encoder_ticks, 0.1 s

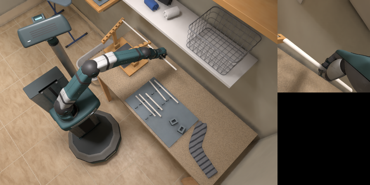R joints -79 41 73 19 -3, 186 730 280, 6 18 -98, 15 97 19, 0, tips 15 42 123, 21 51 125, 4 50 124. Torso joints 713. Base. Camera 728 78 1531, -32 25 -91, 66 75 -3
1148,2511,2874,2262,2017,0,15,42,123,21,51,125,4,50,124,713,0,0,2048

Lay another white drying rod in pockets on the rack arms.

1148,2511,2874,2262,2017,0,17,49,121,20,46,123,4,48,123,713,-63,0,2047
